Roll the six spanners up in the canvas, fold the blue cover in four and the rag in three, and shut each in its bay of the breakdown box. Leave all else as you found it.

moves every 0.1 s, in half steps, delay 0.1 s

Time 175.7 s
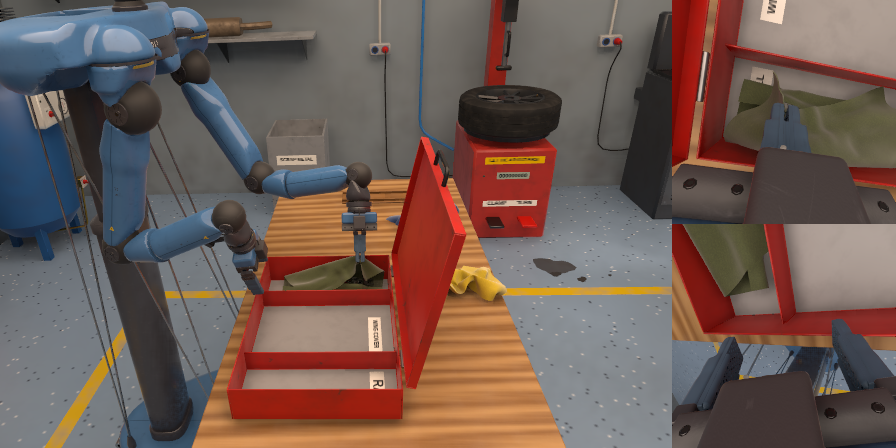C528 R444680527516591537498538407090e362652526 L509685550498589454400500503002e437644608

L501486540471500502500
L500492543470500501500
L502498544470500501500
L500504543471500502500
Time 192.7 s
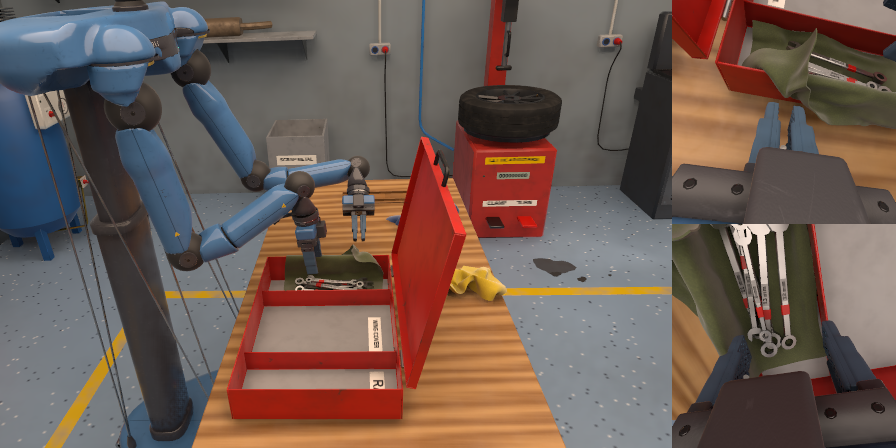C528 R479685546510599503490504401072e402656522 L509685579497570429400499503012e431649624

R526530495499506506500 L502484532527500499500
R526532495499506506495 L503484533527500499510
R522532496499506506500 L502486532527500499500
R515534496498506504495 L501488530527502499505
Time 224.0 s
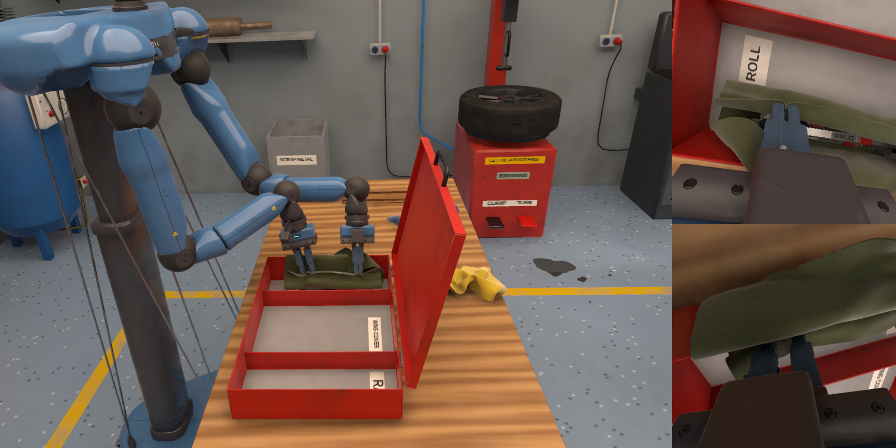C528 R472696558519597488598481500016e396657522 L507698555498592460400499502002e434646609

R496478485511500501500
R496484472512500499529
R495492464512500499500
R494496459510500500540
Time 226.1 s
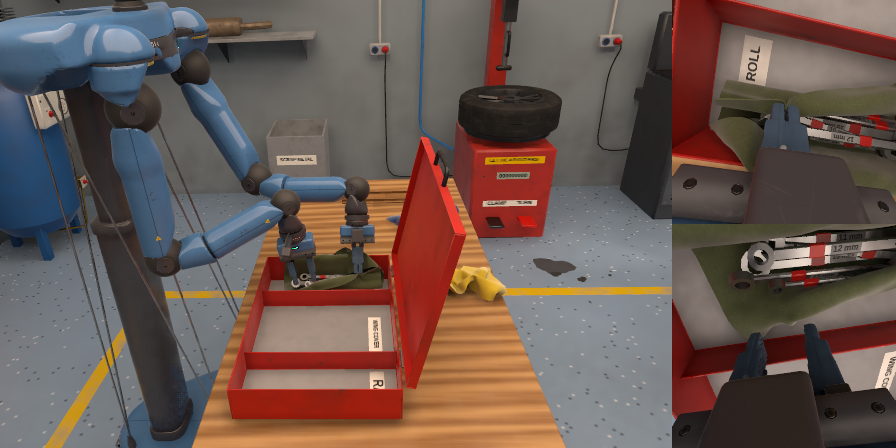C528 R471696543512599501599488511034e390657518 L507698555498592460400499502002e434646609

R500522510499480511500
R499522506500480510500
R500520503500482510500
R500516500499486508500
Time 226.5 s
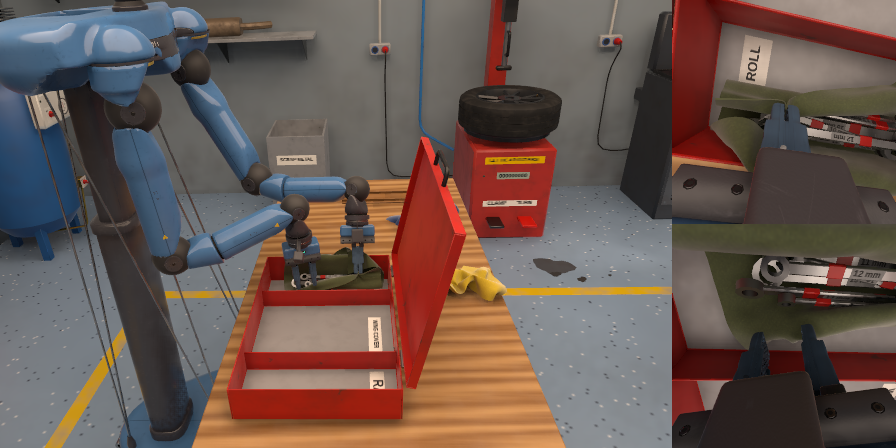C528 R471700545504600502597496524034e393657519 L507698555498592460400499502002e434646609

R500512500499488506500
R500510500498492504500
R499506498500496503500
hold
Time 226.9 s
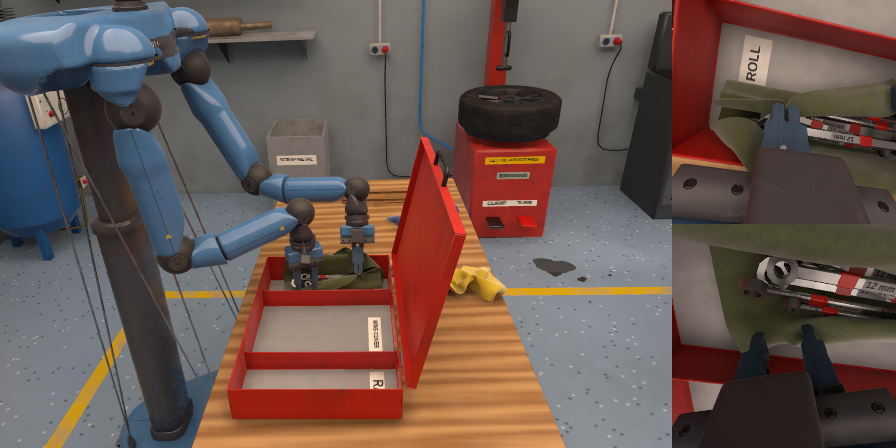C528 R471703545500600501595500532034e396657520 L507699555498592460400499502002e434646609

hold
hold
hold
R498516501
R498530501
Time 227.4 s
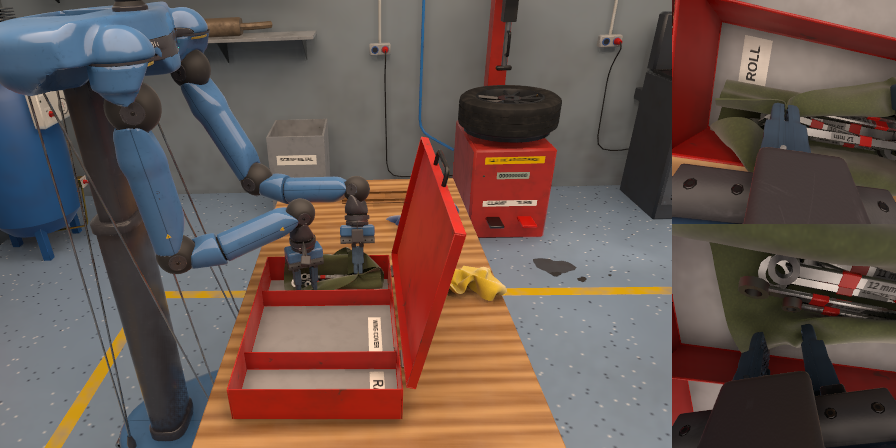C528 R471703545499600502595500532034e396657520 L507698555498592460400499502002e434646609

R498528501
R499516498
R500508500
R500502500
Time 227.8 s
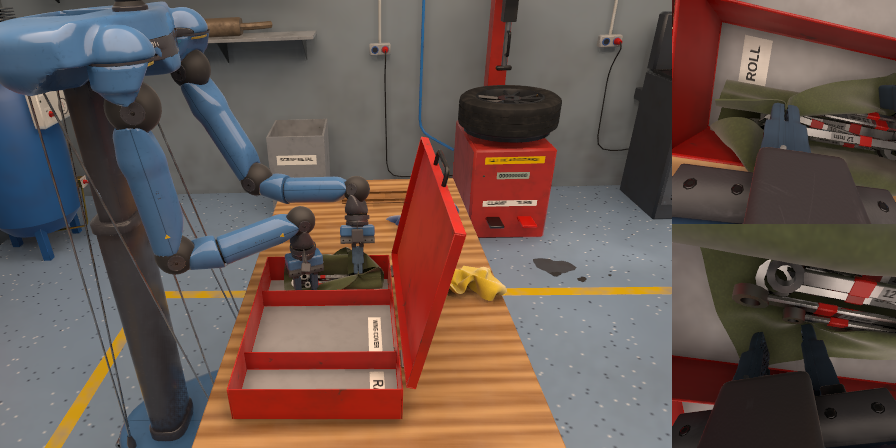C528 R471708545499600502595500532034e395657520 L507698555498592460400499502002e434646609

hold
hold
R500502500500500500493
hold
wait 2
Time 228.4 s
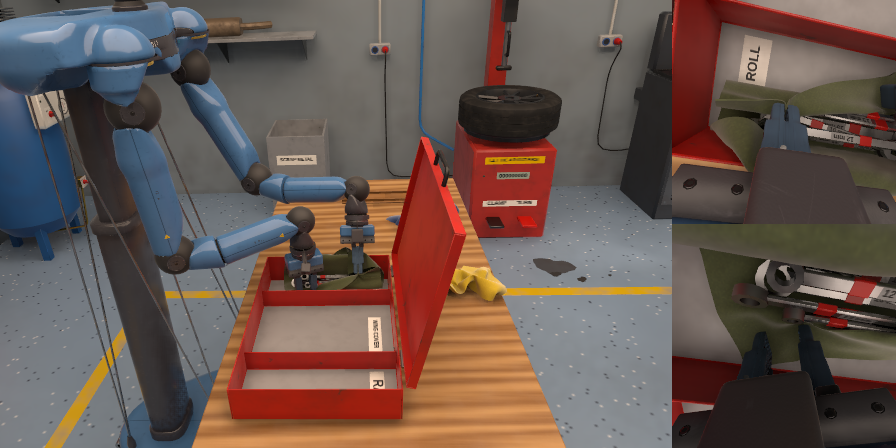C528 R471708545500600501595500532027e395657520 L507698555498592460400499502002e434646609

R500502500500500500493
hold
hold
hold
R500502500500500500493
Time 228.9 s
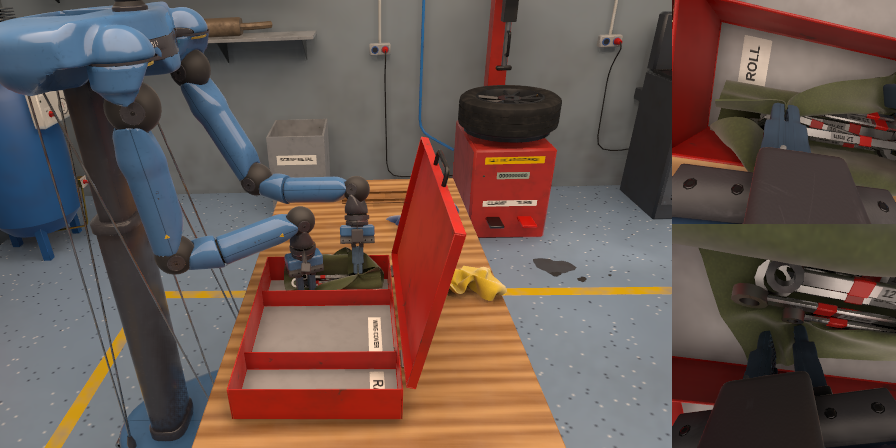C528 R471708545500600501595500532021e395657520 L507698555498592460400499502002e434646609

hold
hold
R497502500
R497502500500500500495
hold
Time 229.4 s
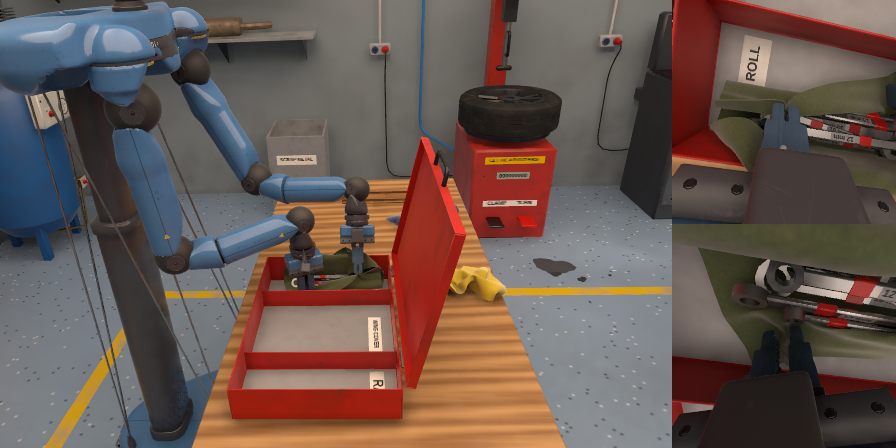C528 R471708545500600501595499532008e395657520 L507699555498592460400499502002e434646609

R500502500501500502497
hold
R498504501498500501504
hold
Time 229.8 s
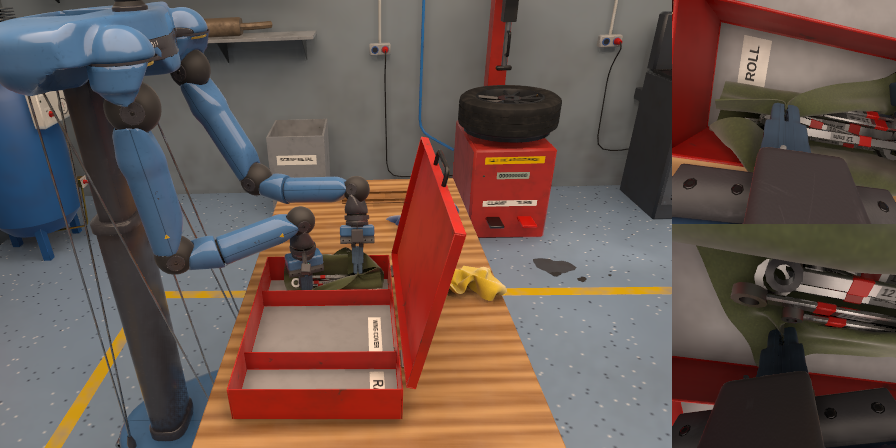C528 R471708545500600501595500532003e395657520 L507699555498592460400499502002e434646609

R497502500500500500495
hold
hold
hold
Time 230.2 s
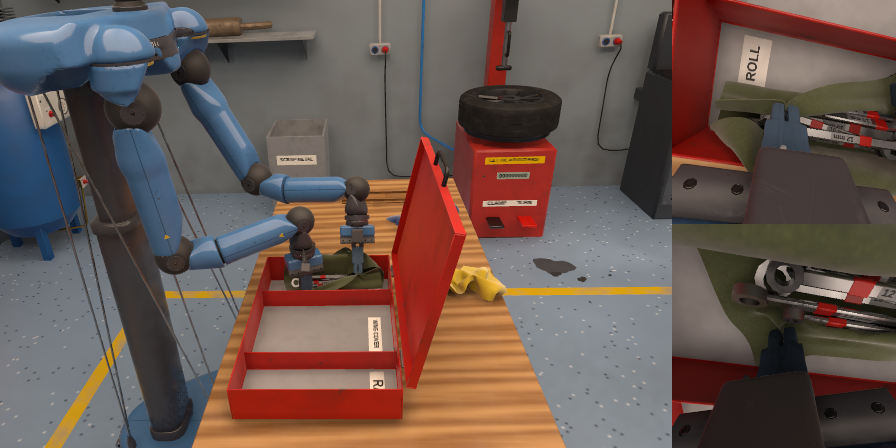C528 R471708545500600502595499532002e395657520 L507699555498592460400499502002e434646609

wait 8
R497496500500502500500 L500496497502500499500
R497488500500506497500 L501494494504500499500
R498482501499510496500 L500492490507500499500
R497478502499512493500 L499492488510500500500
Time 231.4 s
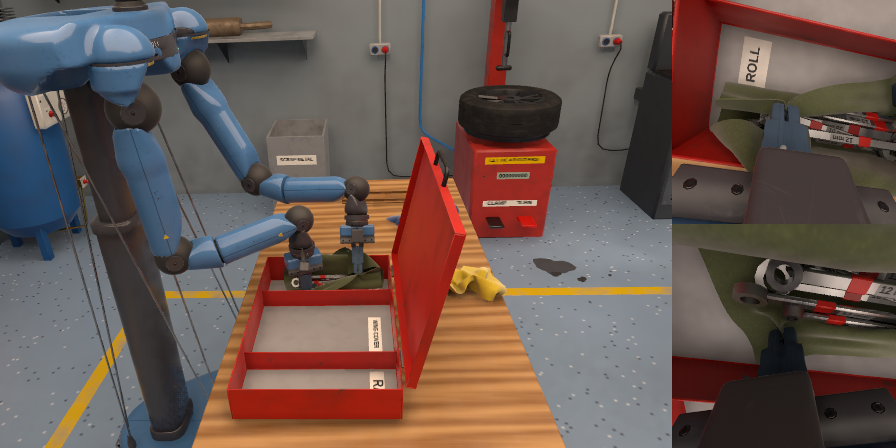C528 R471707545502600502596498529002e394657519 L507698554498593463400499502002e435645608

R496476505501514492500 L498492491512500499500
R498476504501516492500 L498490491512500499500
R498474504500516490500 L497486487513500500500
R499474506500516490500 L497486487513500500500
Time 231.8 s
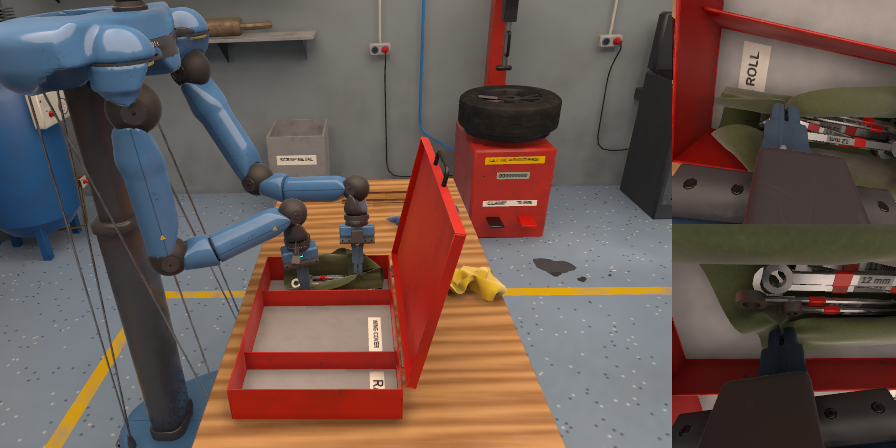C528 R470702546508600501598492519002e391657518 L507696552499595470400500502002e436644605

R501474507503516490500 L497486490513500500500
R499474508503514490500 L499486488510502500500
R499476508503512490500 L497486490508502501500
R501478507502512493500 L498486491507500499500
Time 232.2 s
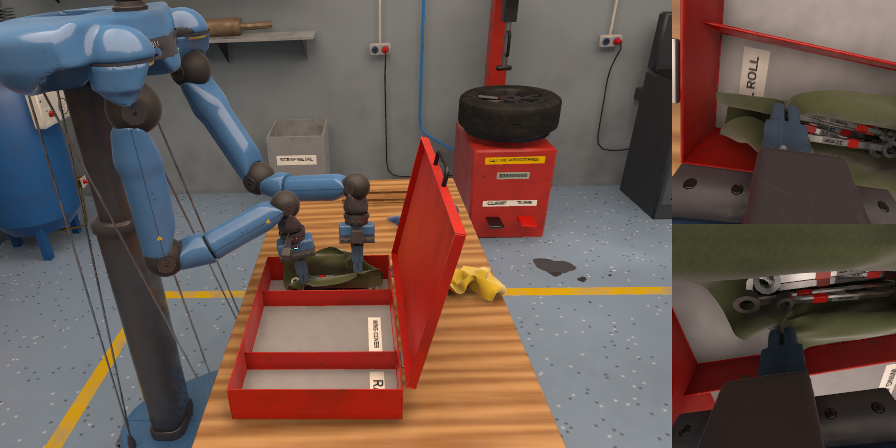C528 R470696547516599501598484506002e388657517 L506693549499598479400499503002e438641600

R499478506502510493500 L499484493504500499500
R499478506501508494500 L499484496504500499500
R500480503501506494500 L498484497503500500500
R500480503501504494500 L499482498
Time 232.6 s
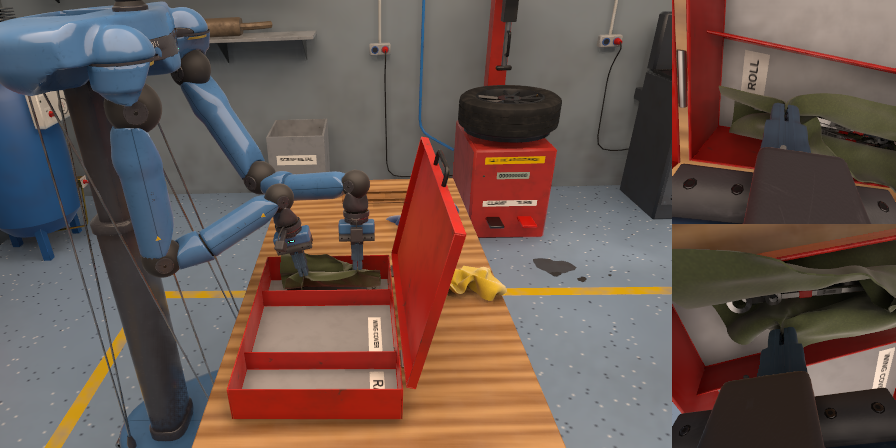C528 R470692548521598501598479500002e388657517 L506690548499599483400500503002e439641599

R500482503 L500482500
R500484503500500497500 L500484500
R501484502501500494500 L500486500
R501486502 L502488499
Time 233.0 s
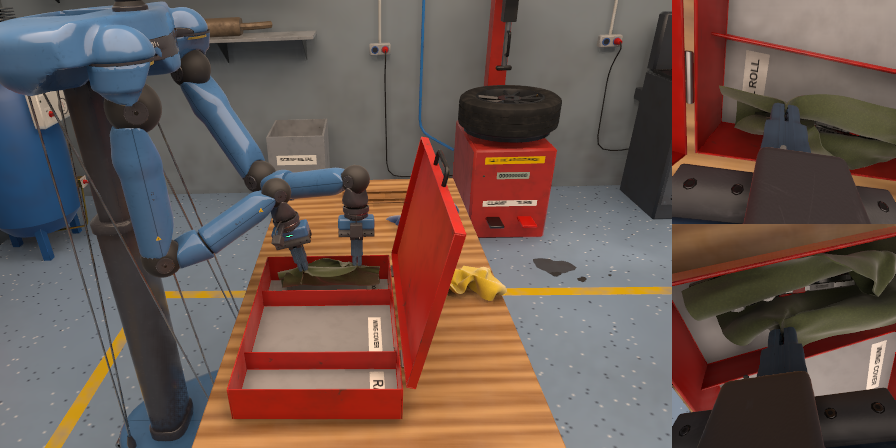C528 R470688549524597501597476498002e387657517 L506686548499599483400500503002e439640598

R498490501 L502490499
R498494501 L500492500
hold
hold
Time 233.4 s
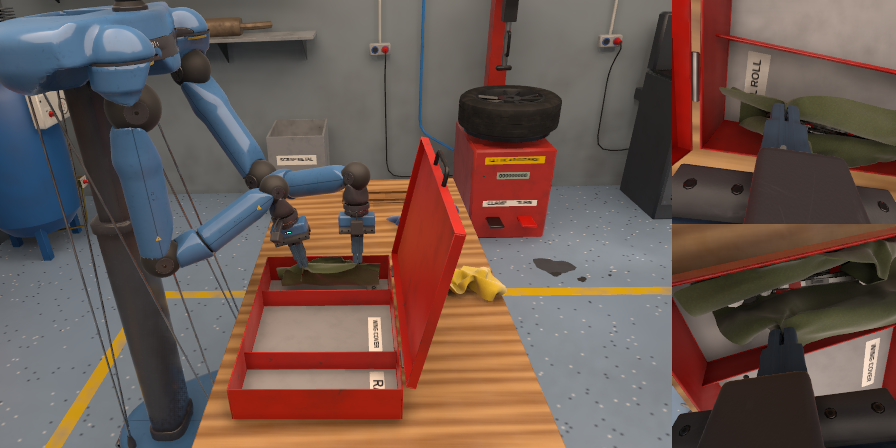C528 R470686549525597501597475498002e388657517 L507684548499599483400500503002e440640598

R500498500
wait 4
R501502492507500499500 L500502490507500499500
R502504483513500500500 L501506482514500499500
R502504476520500502500 L499508476517500499500
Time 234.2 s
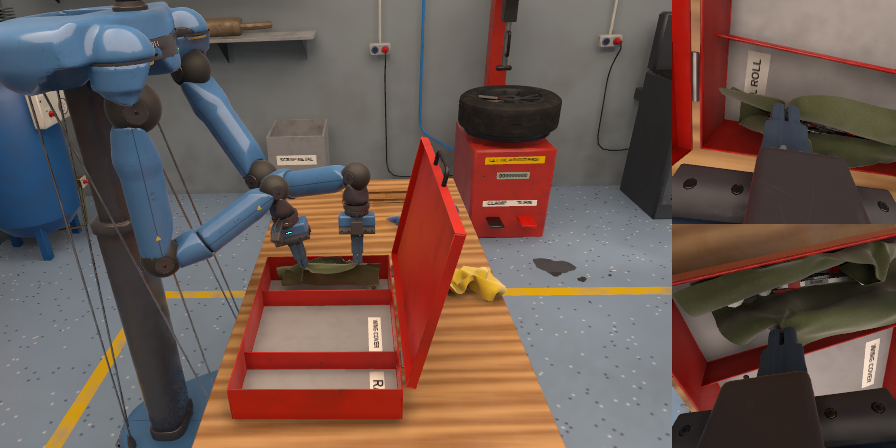C528 R470686549525597503597475498002e387657517 L507684547499599485400499503002e440639597

R501506472524500502500 L498510471520500500500
R498510468528500503500 L500514467522500498500
R497514467531500504500 L500516467522500498500
R498518468532500505500 L498518468522500498500
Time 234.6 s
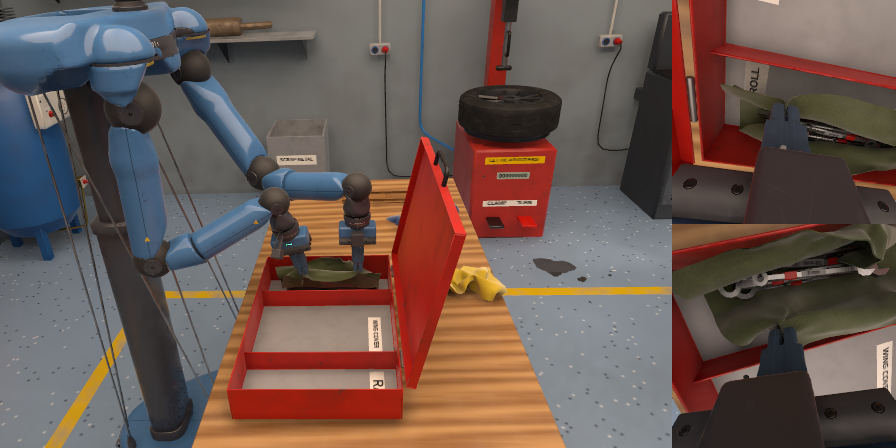C528 R471688542523595520597478494002e382657517 L507687541499600500400499503002e443633589

R499520470532498505500 L495518468519500498500
R501516472528498503500 L495518468514500499500
R500514474524498504500 L498518471513500500500
R500512480518498504500 L500516477510500500500e522438457
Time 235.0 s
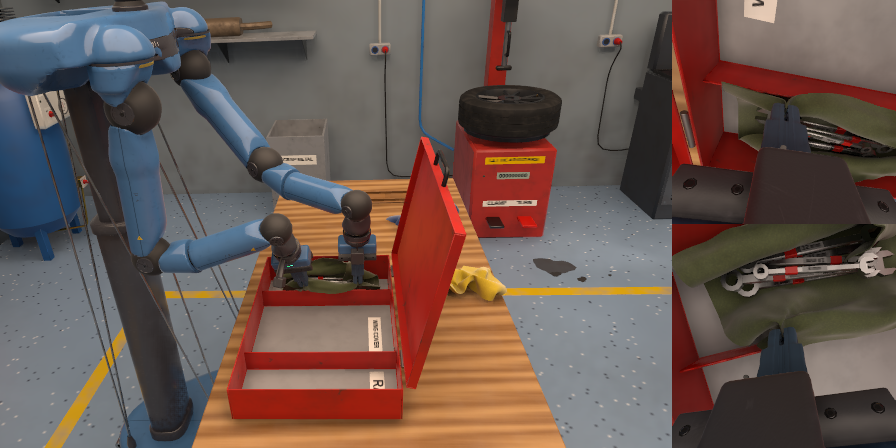C528 R471692535518587545598485490002e382657519 L506692533500599516400499502002e449618575

R498510484514498502500 L498512481507500499500e520436464
R499506488510498503500 L499506488e523430467
R499502493507500502500 L499500496502500499500e520428474
R499500496 Le510456487
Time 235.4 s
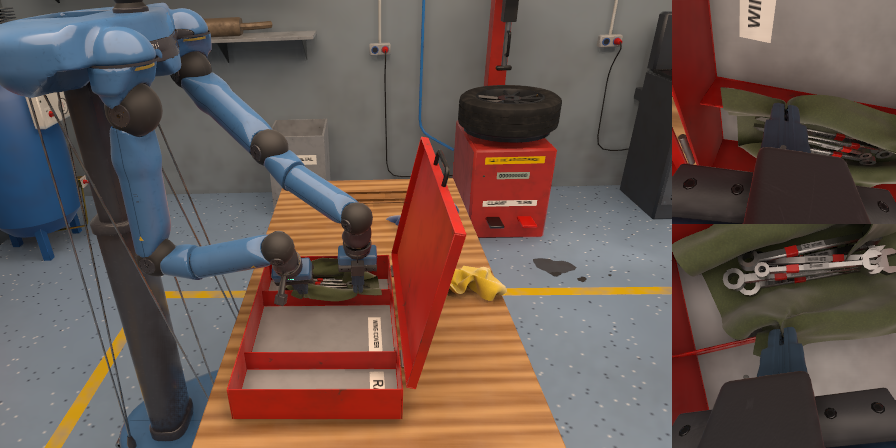C528 R470694532516583553599488490002e384658519 L506694530500598521400500502002e453606569

hold
hold
hold
hold
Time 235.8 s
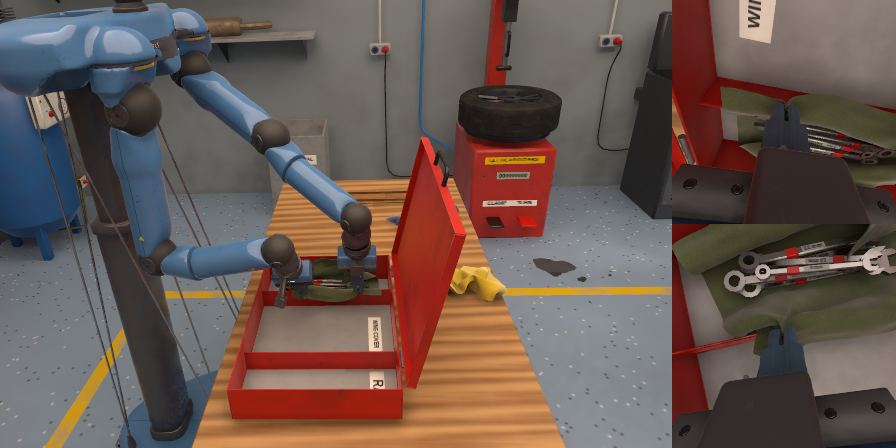C528 R470694531516582554599488490002e384658519 L506694530501598521400500502002e454601567

hold
hold
hold
L498500501500500500516
hold
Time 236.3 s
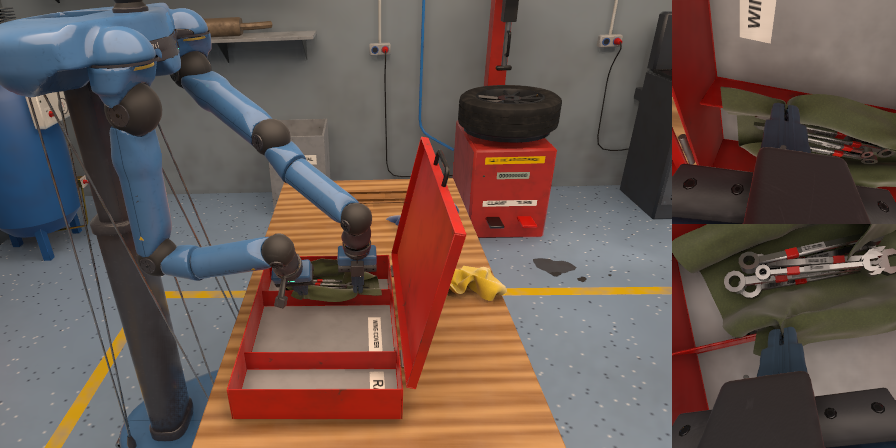C528 R470694531516582554599488490002e384658519 L506695530501598521400500502002e454601567

R500500500
hold
hold
hold
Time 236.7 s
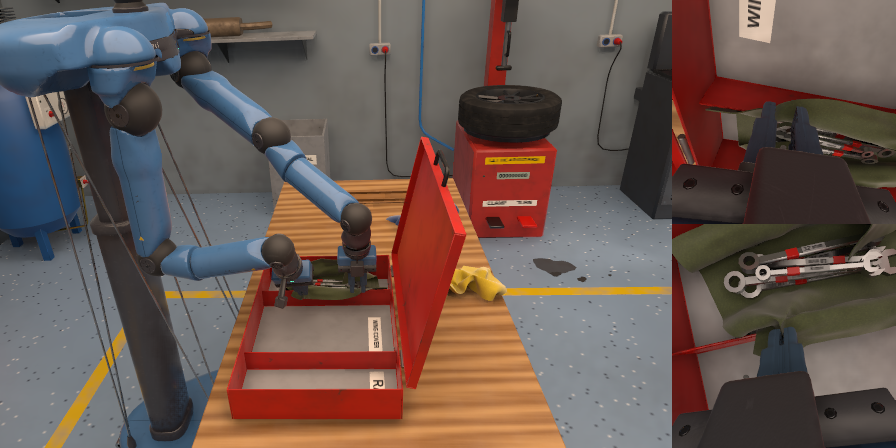C528 R470695531516582554599488490002e384658519 L506695530501598521400500502018e454600567

hold
L502496496e487534513
L501488494497500500500e474576525
L498482497494500502500e472578532
L497478500493500501507e477560528
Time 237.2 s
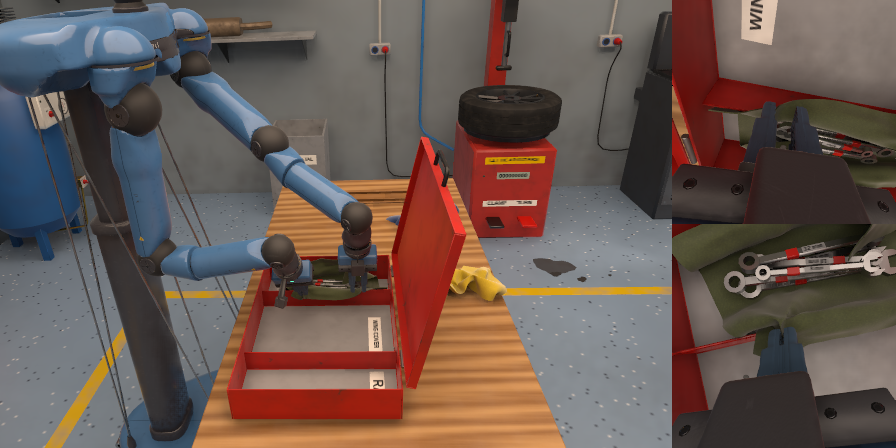C528 R470695531516582554599488490002e384658519 L506693529501598521400500502018e452608569

L496476505490500500500
L497474512486500501522
L498476530483500498500
L496478546482500496500
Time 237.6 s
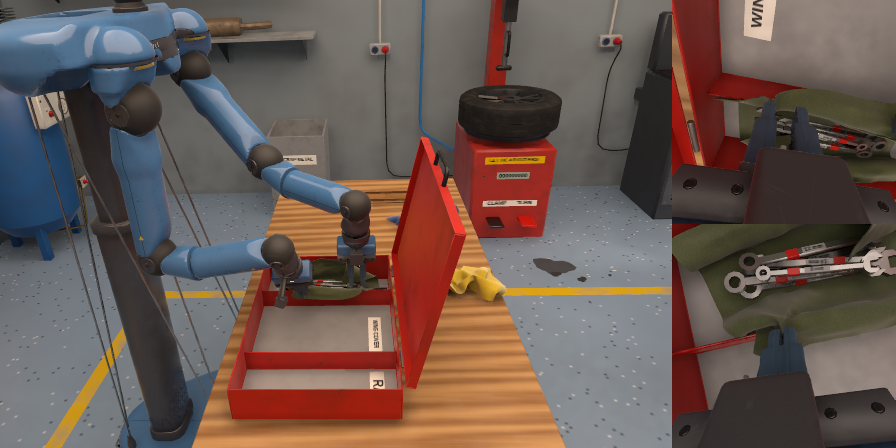C528 R470695531516582554599488490002e384658519 L505688530500599512400500502019e447622577

L485482559485500497527
L470490566489502496500
L451498571496500495526
L434502572499500496500
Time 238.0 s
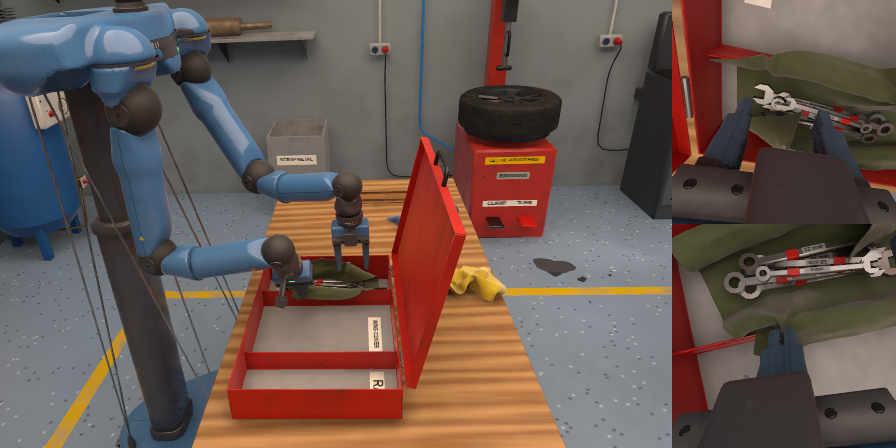C528 R471695531516582554599488490002e384658519 L501684544504600500400504503067e434642594

L425504563500500497514
L428508548502500499500
L437508534
L448508525
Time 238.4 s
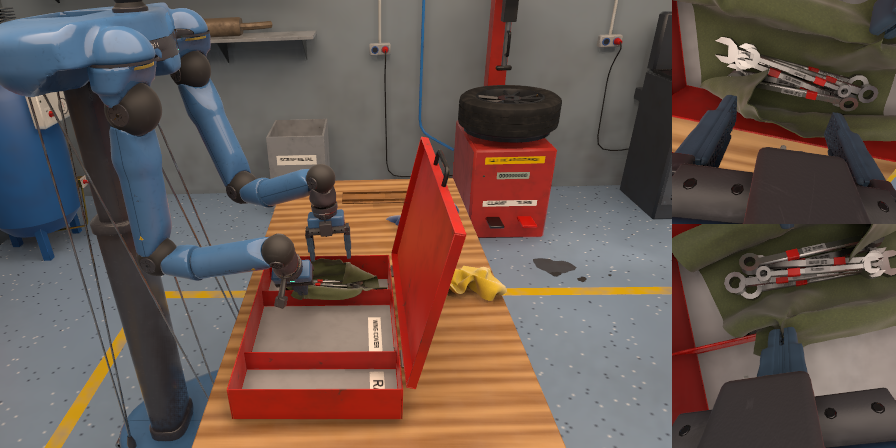C528 R470694531516582554599488490002e384658519 L485685556507600500400507503088e420651604

L461506518
L472504509
L481502505
L490502503
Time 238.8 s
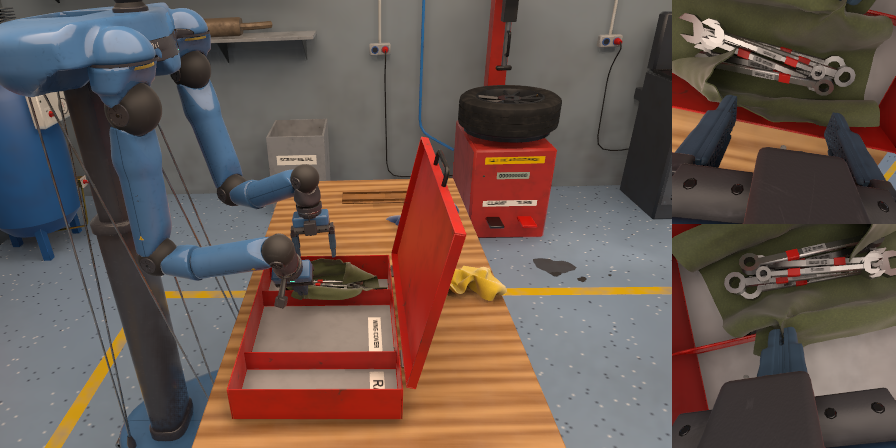C528 R470695531516582554599488490002e384658519 L477686559507600500400507503088e415653608

hold
hold
L504498499500492500495
L506498498502484499492
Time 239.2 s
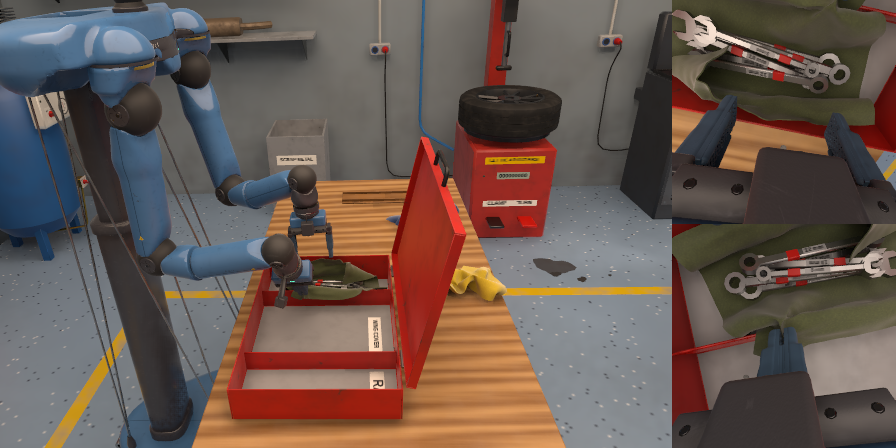C528 R470695531516582554599488490002e384658519 L476686560507600500400507502088e415653608

L509498498502478499500
L510496500502474499492
L512494499502468496500
L512496496502466496492
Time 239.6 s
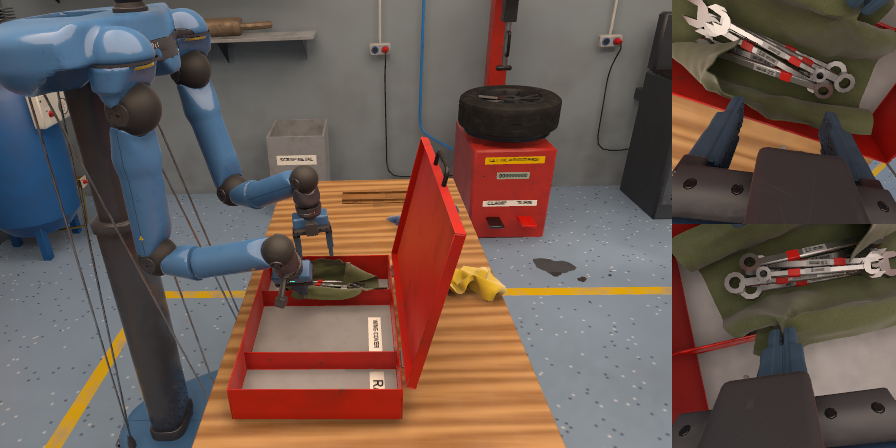C528 R470695531516582554599488490002e384658519 L478686559507600503401507487075e416653607

L512496496503466498500
L513496497503466498492
L512498499502464499500
L510498497502464499492
